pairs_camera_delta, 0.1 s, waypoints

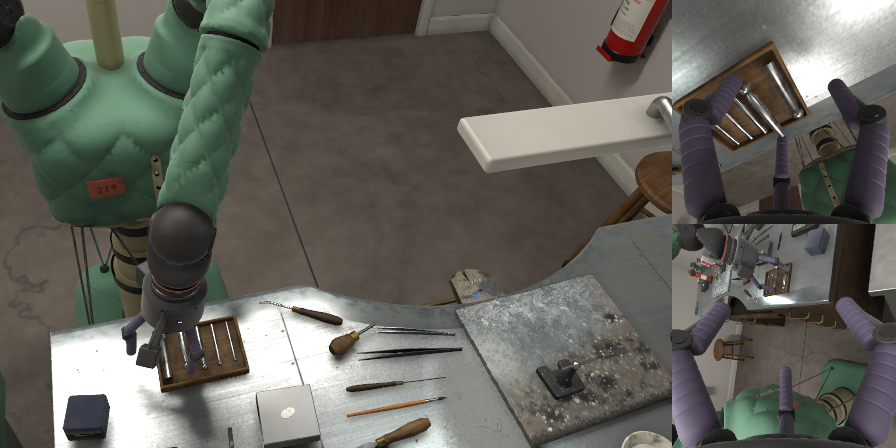R -514 -56 847, 69 71 12, -65 69 -33, 102. L -245 177 933, -25 68 68, -92 6 -39, 88. Camera 873, 11 -67 -74

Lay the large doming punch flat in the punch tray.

R: position x=+0 y=+0 z=+0 rotation rx=-0.1 ry=+0.0 rz=+0.0 | L: position x=+0 y=+3 z=+3 grip=-8
